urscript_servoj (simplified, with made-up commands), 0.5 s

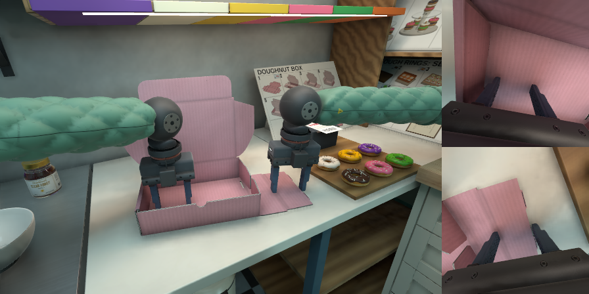R joints 75 60 -77 130 -96 92 -85, 588 -231 15, 2 4 -100, -43 -90 -5, 65. L joints 98 34 -103 112 93 -80 56, 692 40 15, 0 0 -100, -35 -94 0, 59. Torso joints 566. Base. Camera 246 170 354, 78 -47 -40, -53 -85 -4
right: servoj([1.3155, 1.0410, -1.3428, 2.2725, -1.6788, 1.6105, -1.4823])
right: rq_move(104)
left: servoj([1.7088, 0.5888, -1.7905, 1.9485, 1.6184, -1.3927, 0.9858])
left: rq_move(117)
set_torso([0.566])
set_base([0.000, 0.000, 0.0000])

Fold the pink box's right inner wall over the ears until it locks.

right: servoj([1.3157, 1.0325, -1.3430, 2.2696, -1.6799, 1.6124, -1.4771])
left: servoj([1.6974, 0.5876, -1.7992, 1.9464, 1.6053, -1.3820, 0.9866])
set_torso([0.565])
set_base([0.000, 0.000, -0.0003])
